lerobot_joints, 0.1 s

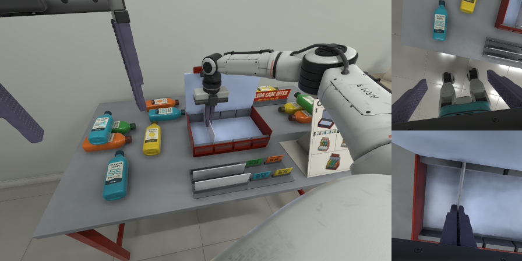R joints 96 44 -110 66 101 -78 41, 569 -356 100, 0 0 -100, -34 -94 0, 2. L joints 126 10 -85 82 125 -105 78, 373 0 412, 0 0 -100, 0 -100 0, 128. Torso joints 354. Base. Head -30 43. Camera 142 -41 548, 63 -37 -68, -50 -87 0
{"right_j1.pos": 96.4, "right_j2.pos": 43.7, "right_j3.pos": -109.7, "right_j4.pos": 66.3, "right_j5.pos": 100.6, "right_j6.pos": -77.7, "right_j7.pos": 40.7, "right_grip.pos": 1, "left_j1.pos": 126.3, "left_j2.pos": 10.2, "left_j3.pos": -84.7, "left_j4.pos": 82.0, "left_j5.pos": 124.8, "left_j6.pos": -105.0, "left_j7.pos": 78.2, "left_grip.pos": 100, "t1.pos": 353.7, "forward.pos": 0.0, "left.pos": 0.0, "turn_left.pos": 0.0, "pan.pos": -30.0, "tilt.pos": 43.1}

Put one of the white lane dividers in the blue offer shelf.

{"right_j1.pos": 95.4, "right_j2.pos": 43.3, "right_j3.pos": -109.7, "right_j4.pos": 65.6, "right_j5.pos": 100.3, "right_j6.pos": -77.1, "right_j7.pos": 40.9, "right_grip.pos": 0, "left_j1.pos": 126.3, "left_j2.pos": 10.2, "left_j3.pos": -84.7, "left_j4.pos": 82.0, "left_j5.pos": 124.8, "left_j6.pos": -105.0, "left_j7.pos": 78.2, "left_grip.pos": 100, "t1.pos": 353.7, "forward.pos": 0.0, "left.pos": 0.0, "turn_left.pos": 0.0, "pan.pos": -30.1, "tilt.pos": 43.1}
